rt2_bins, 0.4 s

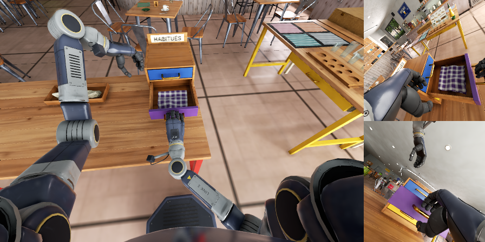R 486 8 140, 85 0 -53, 53 0 85, 36, tips 15 21 124, 22 73 125, 4 72 125, -13 73 122, -28 74 109. L 627 142 318, 8 -11 -99, -57 81 -14, 40, tips 15 -20 124, 21 -74 125, 4 -75 125, -12 -75 122, -28 -77 109. Base. Head -6 54. Camera 106 -6 661, 58 -6 -81, -10 -100 0

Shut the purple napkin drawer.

0 128 128 128 128 128 128 196 128 132 128 128 125 128 128 123 128 128 123 128 129 122 128 128 128 128 128 128 128 149 128 128 128 128 128 128 128 128 128 128 128 128 128 128 128 128 128 128 128 128
